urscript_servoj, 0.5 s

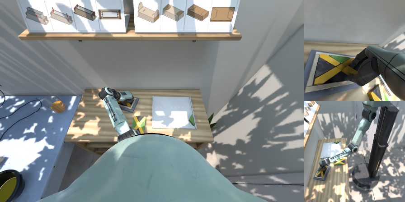R joints -31 26 71 -37 -90 79, 650 202 62, 0 0 -100, 63 -77 0, 17, tips 19 35 148, 31 71 150, 8 72 150, -13 50 72. Torso joints 772. Base. Head 0 56. Camera 101 0 891, 56 0 -83, 0 -100 0
servoj([-0.5374, 0.4568, 1.2317, -0.6375, -1.5785, 1.3819])
rq_move(217)
set_thumb([0.019, 0.035, 0.148])
set_index([0.031, 0.071, 0.150])
set_middle([0.008, 0.072, 0.150])
set_ring([-0.013, 0.050, 0.072])
set_torso([0.772])
set_base([0.000, 0.000, 0.0000])
set_head([-0.0017, 0.9774])

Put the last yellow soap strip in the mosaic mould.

servoj([-0.5394, 0.4587, 1.2275, -0.6377, -1.5774, 1.3850])
rq_move(250)
set_thumb([0.020, 0.041, 0.147])
set_index([0.031, 0.068, 0.149])
set_middle([0.008, 0.069, 0.149])
set_base([0.000, 0.000, 0.0004])
set_head([0.0012, 0.9778])
